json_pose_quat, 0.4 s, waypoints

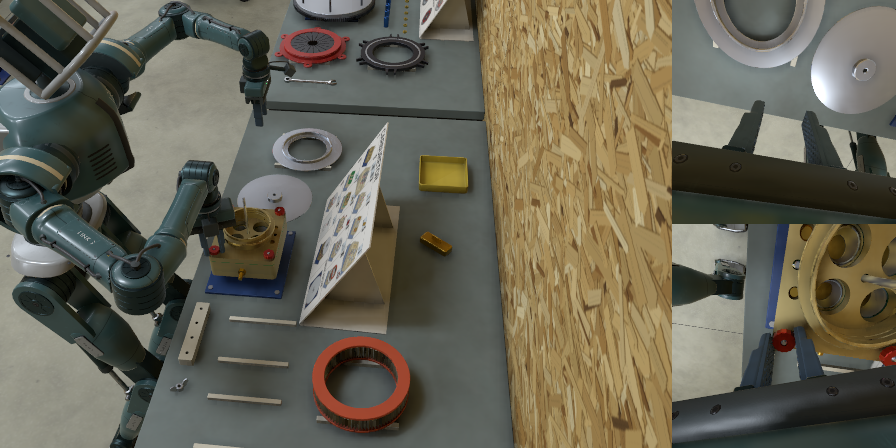R 345 -91 934, 0 0 -100, 92 39 0, 24. L 373 361 982, 0 0 -100, 0 -100 0, 43. Base. Camera 743 -1135 2019, -8 72 -68, 99 10 -1
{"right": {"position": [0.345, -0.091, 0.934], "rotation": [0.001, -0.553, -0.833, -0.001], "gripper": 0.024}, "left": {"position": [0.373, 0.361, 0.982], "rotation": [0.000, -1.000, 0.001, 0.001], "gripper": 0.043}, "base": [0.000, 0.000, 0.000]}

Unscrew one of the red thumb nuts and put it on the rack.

{"right": {"position": [0.345, -0.091, 0.939], "rotation": [0.001, -0.501, -0.866, -0.001], "gripper": 0.000}}
